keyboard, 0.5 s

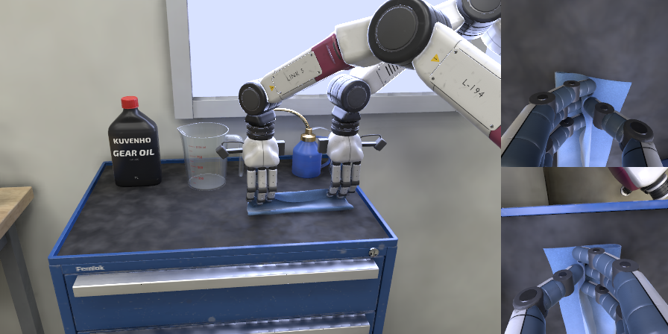R 210 449 870, 0 100 0, 12 0 -99, 0, tips 0 -10 144, 23 -4 145, 0 8 147, -23 1 145. L 21 447 838, 0 100 0, -13 0 99, 0, tips 0 8 144, 23 3 145, 0 -9 148, -23 -1 145. Camera 1440, 0 41 91, 100 0 0

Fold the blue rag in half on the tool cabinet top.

R> f2 w3 x1 thumb 0 -1 1 index 0 2 0 ring 0 1 0 L> a1 f1 w2 thumb 0 2 1 index 0 -2 0 middle 0 -1 0 ring 0 -2 0
